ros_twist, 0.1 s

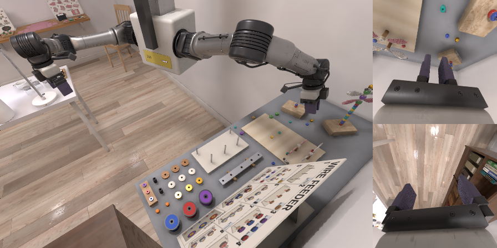R 560 -81 1087, 0 0 -100, 0 100 0, 94. L -27 771 920, 4 34 -94, -99 13 0, 21. Base. Camera 693 727 1450, -50 -48 -72, -61 79 -10

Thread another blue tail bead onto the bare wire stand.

right_twist: {linear: {x: 0.000, y: 0.000, z: 0.000}, angular: {x: 0.00, y: 0.00, z: 0.00}}
right_gripper: {position: 0.094}
left_twist: {linear: {x: -0.076, y: 0.073, z: -0.175}, angular: {x: -0.42, y: 0.06, z: 0.20}}
left_gripper: {position: 0.021}
cmd_vel: {linear: {x: 0.000, y: 0.000}, angular: {z: 0.00}}
